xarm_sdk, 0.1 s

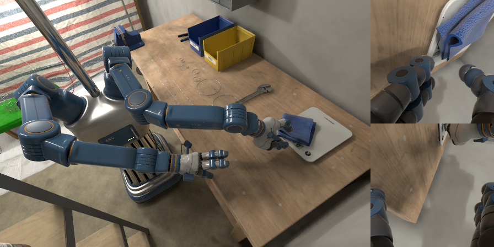R 633 289 87, 48 82 -32, 16 28 95, 115, tips 0 -71 116, 15 71 117, -15 70 117. L 661 544 69, 38 66 -64, -32 75 58, 29, tips 0 45 116, 15 -7 119, -15 -7 119. Camera 825 170 642, -58 18 -80, 47 87 -14
right.set_servo_cartesian([633.3, 289.5, 86.9, 108.6, 0.2, 149.8])
right.set_gripper_position(850)
right.move_thumb(0.0, -71.5, 115.7)
right.move_index(15.4, 70.6, 117.5)
right.move_middle(-15.5, 70.4, 117.3)
left.set_servo_cartesian([660.7, 544.3, 68.6, 137.8, 29.9, 178.8])
left.set_gripper_position(218)
left.move_thumb(0.0, 45.2, 116.3)
left.move_index(15.4, -6.6, 119.0)
left.move_middle(-15.3, -6.9, 119.2)

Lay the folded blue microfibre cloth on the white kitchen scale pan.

right.move_thumb(0.0, -71.7, 116.0)
right.move_index(15.4, 70.7, 117.0)
right.move_middle(-15.5, 70.8, 117.1)
left.set_servo_cartesian([659.2, 543.4, 74.0, 137.8, 29.8, 178.8])
left.set_gripper_position(217)
left.move_thumb(0.0, 45.5, 116.3)
left.move_index(15.3, -6.0, 119.2)
left.move_middle(-15.3, -7.3, 119.4)
